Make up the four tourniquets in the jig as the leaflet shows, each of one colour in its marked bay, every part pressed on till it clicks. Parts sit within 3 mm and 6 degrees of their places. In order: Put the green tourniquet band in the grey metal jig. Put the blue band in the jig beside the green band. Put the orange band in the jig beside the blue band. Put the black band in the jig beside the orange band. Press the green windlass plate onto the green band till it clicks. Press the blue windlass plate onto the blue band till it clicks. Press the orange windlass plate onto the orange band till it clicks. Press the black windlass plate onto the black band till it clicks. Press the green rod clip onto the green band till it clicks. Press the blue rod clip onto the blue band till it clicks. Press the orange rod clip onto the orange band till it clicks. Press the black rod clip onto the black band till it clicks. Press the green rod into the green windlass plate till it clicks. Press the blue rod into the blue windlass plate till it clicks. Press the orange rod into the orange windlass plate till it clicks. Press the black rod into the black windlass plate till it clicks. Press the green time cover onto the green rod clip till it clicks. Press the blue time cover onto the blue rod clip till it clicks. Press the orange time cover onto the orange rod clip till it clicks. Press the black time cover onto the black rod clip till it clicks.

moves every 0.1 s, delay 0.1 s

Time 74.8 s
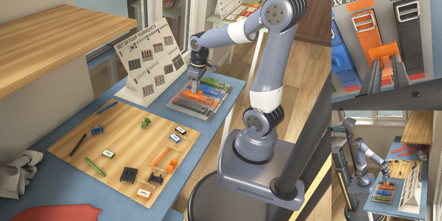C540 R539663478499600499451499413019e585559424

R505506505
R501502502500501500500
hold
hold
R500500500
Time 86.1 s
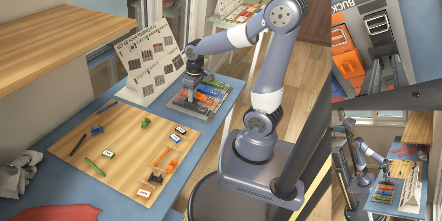C540 R532666465500600500448500414019e585559421

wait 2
R500503500500501501500
R501507500500501502500
R501509500
R501509500
R501509500
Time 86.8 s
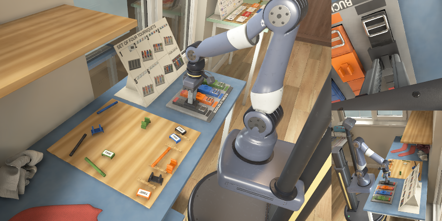C540 R532668465498600500448499415019e585559422

R500508500
R500506500
R500505500
R501500500
R501495499
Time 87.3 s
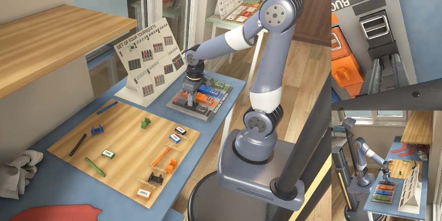C540 R532671465499600500448500415019e583559423

R501494499
hold
hold
R500500501
hold
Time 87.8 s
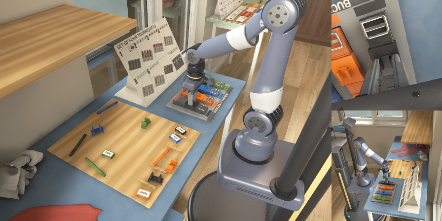C540 R532670465499600500448499415019e584559422

R500503500
R500505500
R500504500
R500501500500500500537
hold
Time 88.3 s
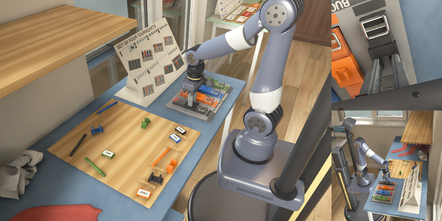C540 R532671465499600500448500415019e583559423

hold
hold
hold
hold
R500499500
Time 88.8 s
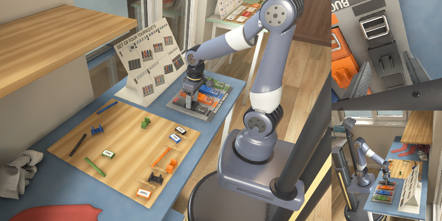C540 R532671465499600500448500415056e583559423

R498491499
R494484497
R482484490500499500500
R469489482500498500500
R460494477500497500500
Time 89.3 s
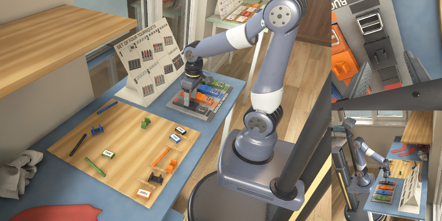C540 R528666463499600500448500414056e584559422

R456498475499497500500
R454501474499497500500
R454502474499496500500
R454501474500496500500
R454501474500497500500
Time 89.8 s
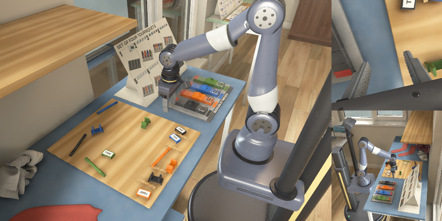C540 R502665449500600500454500411056e567562424

R459502476499497500500
R464504480
R476507487
R487509493500499501500
R495506497
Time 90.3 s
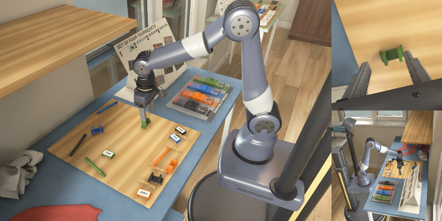C540 R484667439500600500457500410056e555566424

hold
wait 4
R501499501
hold
hold
hold
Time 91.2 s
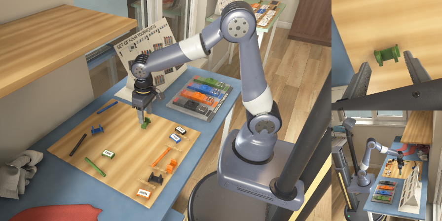C540 R482669438500600500458500409056e554566424

R501507500
R501514499
R501516499
R501514500
R501511501
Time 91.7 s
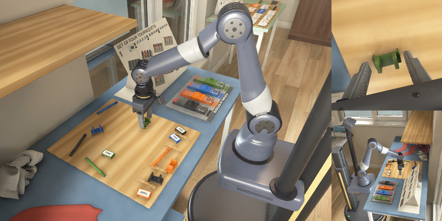C540 R482675438500600500458500409056e551568425

R501508501
R501504500
hold
hold
R500499500500500500460
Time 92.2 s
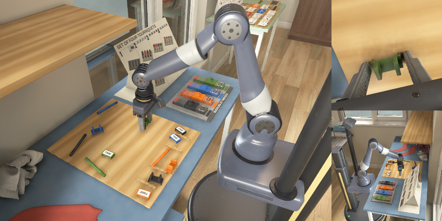C540 R483677438500600500458500409056e550568425

R501500500500500500460
R501500500500500500460
R501500500500500500490
R501500500500500500490
R501500500499500500490
hold
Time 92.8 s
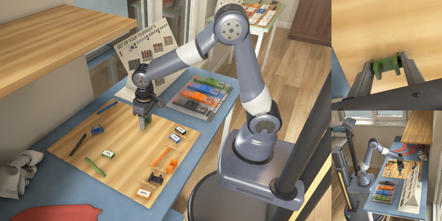C540 R483677438500600500458500409045e550568425

hold
hold
hold
R501491501
R502481502
R507471508500501500500
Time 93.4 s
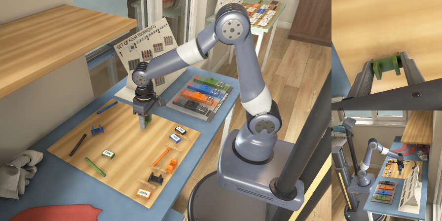C540 R483675438500600499458499409045e550568425

R514469516
R524478529
R534490541501501499500
R538497546501502500500
R539500547500502500500
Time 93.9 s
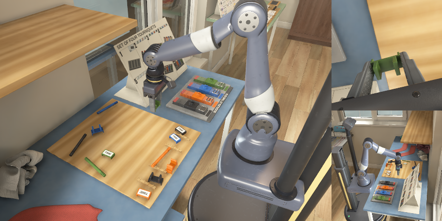C540 R495664452500600500456500410045e562563426

R538501546500502499500
R538501547501502499500
R538500546501502500500
R538500546501502500500
R538500547501502499500
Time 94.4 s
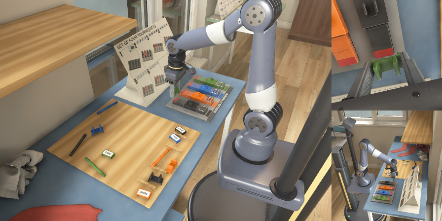C540 R516664477499600499453499412045e572561431

R538499546501502499500
R538499546
R538500546500502500500
R537501547
R537501546501502499500
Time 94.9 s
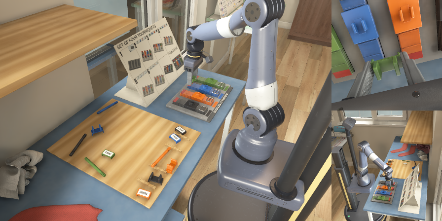C540 R537664502499600499450499414045e576562439

R533502541
R526504533
R517509521
R509511511
R503507505
